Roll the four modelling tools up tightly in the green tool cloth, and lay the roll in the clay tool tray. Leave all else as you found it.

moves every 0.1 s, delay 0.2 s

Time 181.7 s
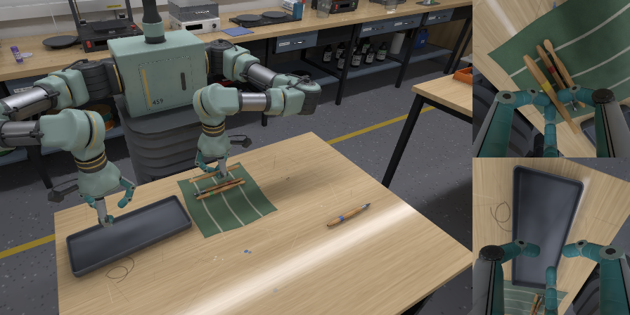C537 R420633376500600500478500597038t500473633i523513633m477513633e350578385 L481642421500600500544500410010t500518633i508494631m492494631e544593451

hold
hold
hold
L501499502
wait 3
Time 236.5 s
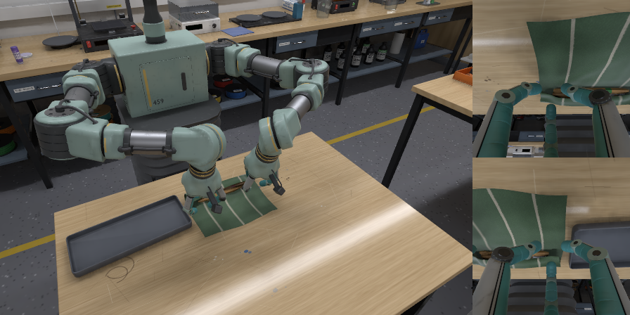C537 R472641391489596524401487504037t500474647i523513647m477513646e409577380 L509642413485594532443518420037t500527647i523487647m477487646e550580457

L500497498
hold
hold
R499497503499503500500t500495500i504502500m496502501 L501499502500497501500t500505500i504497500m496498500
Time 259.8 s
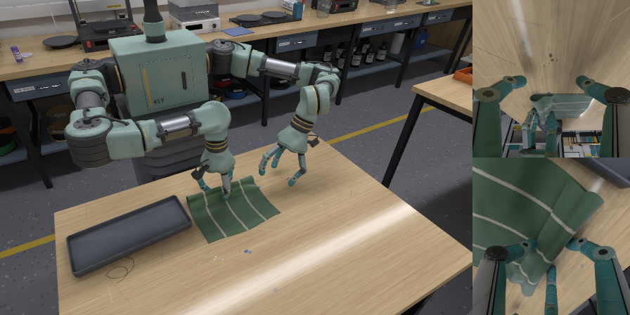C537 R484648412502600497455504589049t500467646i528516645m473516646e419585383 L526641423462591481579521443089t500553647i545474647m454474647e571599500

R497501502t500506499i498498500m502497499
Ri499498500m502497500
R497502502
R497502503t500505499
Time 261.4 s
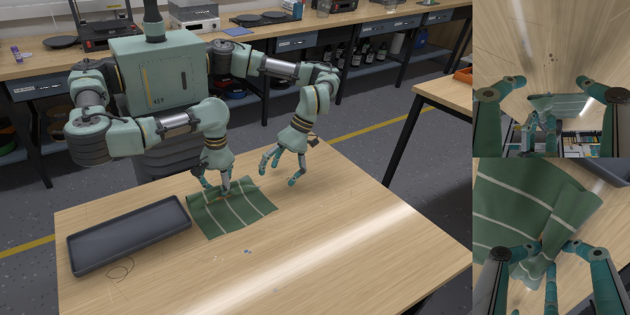C537 R484646412503600496455506589037t500473646i523513646m478513646e419584383 L526641423462591481579521443089t500553647i545474647m454474647e571599500

Ri501501500
Rt500500501
hold
Ri501500500
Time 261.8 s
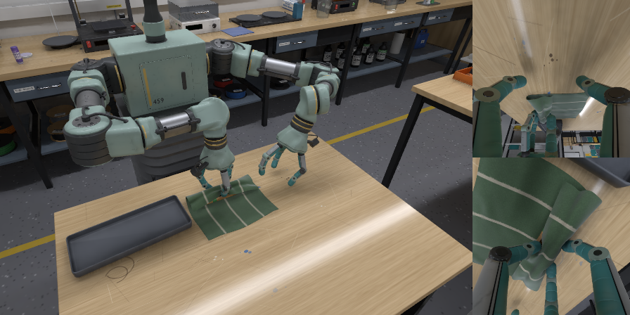C537 R484646412503600495455506589039t500473646i524514646m476514647e419584383 L526641423462591481579521443089t500553647i545474647m454474647e571599500

hold
hold
hold
hold
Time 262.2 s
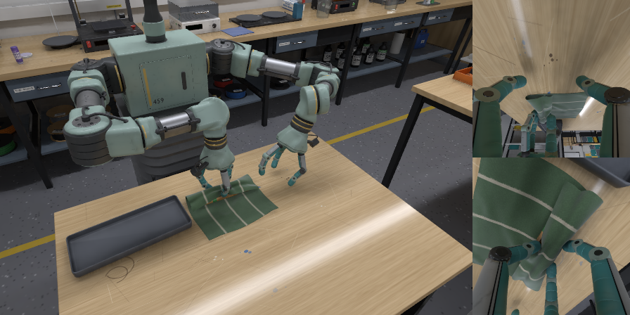C537 R484646412504600495455506589040t500472646i525514646m476514647e419584383 L526641423462591481579521443089t500553647i545474647m454474647e571599500

hold
hold
hold
hold
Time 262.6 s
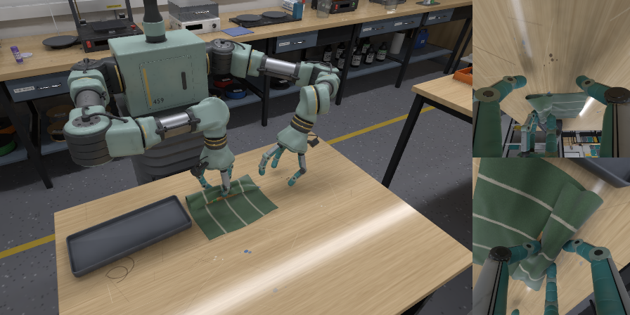C537 R484646412504600495455506589040t500472646i525514646m476514647e419584383 L526641423462591481579521443089t500553647i545474647m454474647e571599500

hold
hold
hold
hold
hold
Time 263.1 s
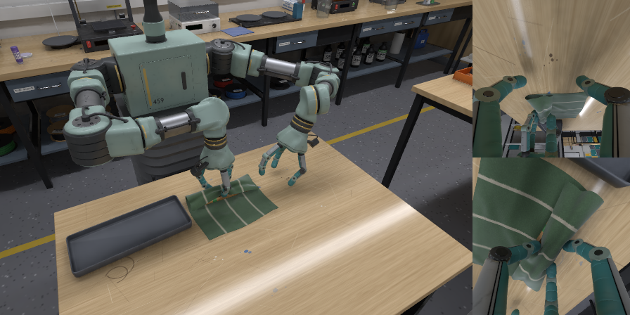C537 R484646412504600495455506589040t500472646i525514646m476514647e419584383 L526641423462591481579521443089t500553647i545474647m454474647e571599500

hold
hold
hold
hold
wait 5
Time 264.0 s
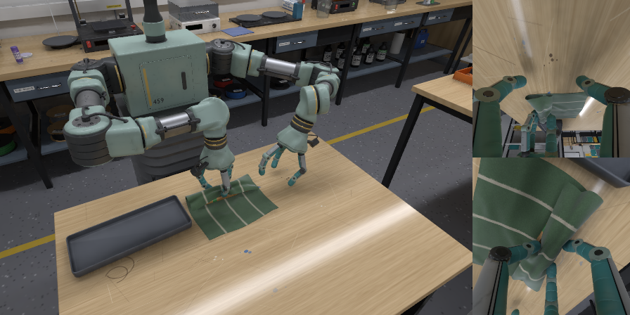C537 R484646412504600495455506589040t500472646i525514646m476514647e419584383 L526641423462591481579521443089t500553647i545474647m454474647e571599500

hold
hold
hold
hold
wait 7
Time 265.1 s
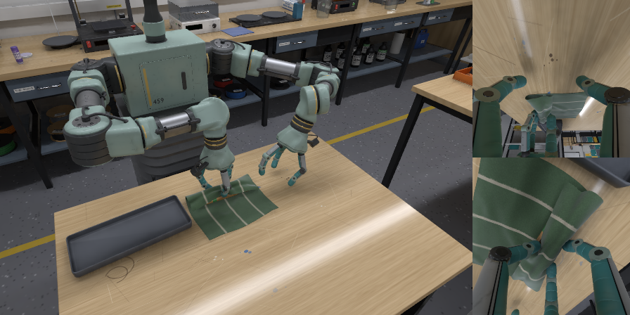C537 R484646412504600495455506589040t500472646i525514646m476514647e419584383 L526641423462591481579521443089t500553647i545474647m454474647e571599500

hold
hold
hold
hold
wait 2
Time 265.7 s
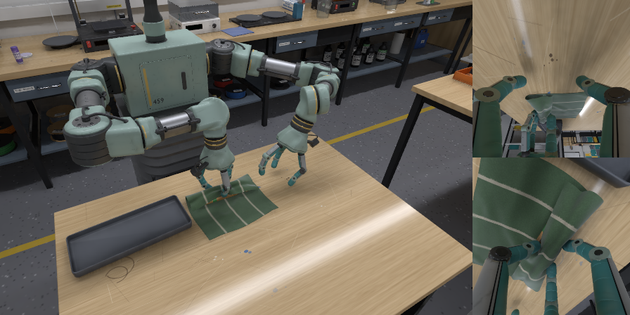C537 R484646412504600495455506589040t500472646i525514646m476514647e419584383 L526641423462591481579521443089t500553647i545474647m454474647e571599500

hold
hold
hold
hold
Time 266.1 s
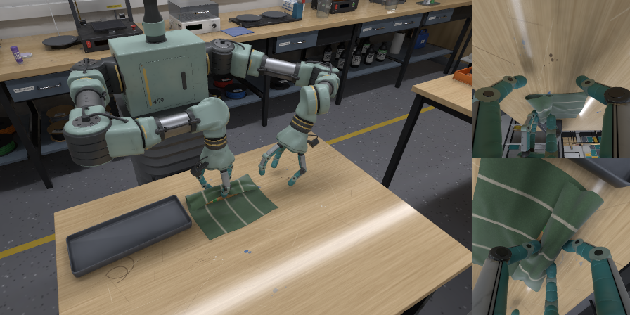C537 R484646412504600495455506589040t500472646i525514646m476514647e419584383 L526641423462591481579521443089t500553647i545474647m454474647e571599500

hold
hold
hold
hold
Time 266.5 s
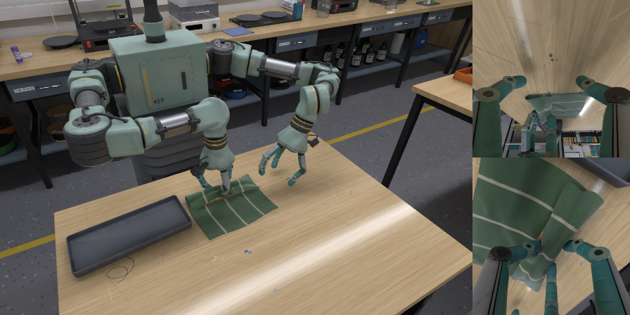C537 R484646412504600495455506589040t500472646i525514646m476514647e419584383 L526641423462591481579521443089t500553647i545474647m454474647e571599500

hold
R497503502t500500501i501501501m498500500
R497501502t500492501i507504501m492504500
R497499501t500483501i515508501m485508500
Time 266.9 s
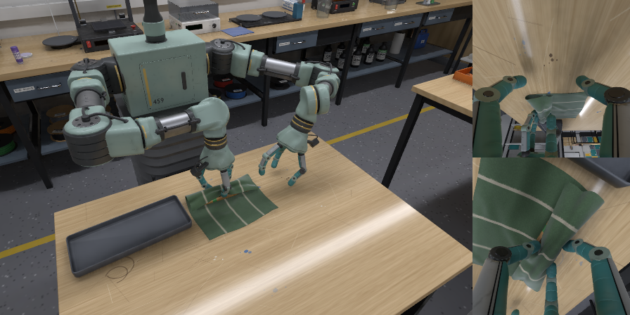C537 R484646412503600495455506589040t500472646i525514646m476514647e419584383 L526641423462591481579521443089t500553647i545474647m454474647e571599500

R498498501t500480500i517510500m483510500
R498497500t500484499
R499496500t500489499
R499494500t500497500
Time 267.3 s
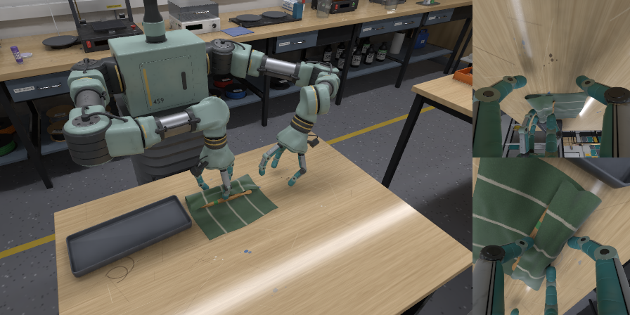C537 R484646412502600496455504589074t500454647i539522647m462522647e419583383 L526641423462590481579521443089t500553647i545474647m454474647e571599500

R499494500t500501501
hold
Rt500502500
hold
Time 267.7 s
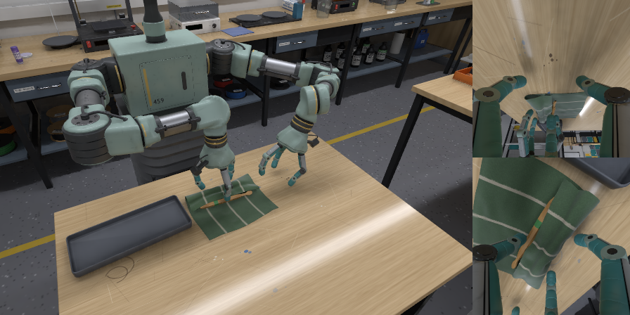C537 R484644412502600497455504589084t500449647i543525647m457525647e419582383 L526641423462591481579521443089t500553647i545474647m454474647e571599500

hold
hold
hold
R498499500
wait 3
R500496500501500501500
R502493499
R503491498502500501500
